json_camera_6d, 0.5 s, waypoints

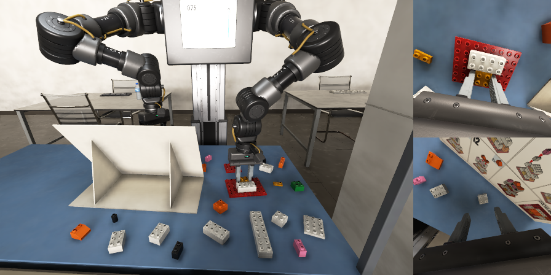R -198 10 780, 3 92 39, -70 29 -65, 52. L 134 152 698, 2 92 38, -100 5 -6, 30. Base. Camera 436, -2 -92 -38
{"right": {"position": [-0.198, 0.010, 0.780], "rotation": [0.716, 0.252, -0.651, -0.697, 0.294, -0.654], "gripper": 0.052}, "left": {"position": [0.134, 0.152, 0.698], "rotation": [0.079, 0.379, -0.922, -0.997, 0.052, -0.064], "gripper": 0.030}, "base": [0.000, 0.000, 0.000]}

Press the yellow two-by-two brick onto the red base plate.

{"right": {"position": [-0.198, 0.010, 0.779], "rotation": [0.716, 0.253, -0.650, -0.697, 0.294, -0.654], "gripper": 0.052}, "left": {"position": [0.134, 0.153, 0.698], "rotation": [0.088, 0.376, -0.922, -0.996, 0.053, -0.073], "gripper": 0.046}, "base": [0.000, 0.000, 0.001]}
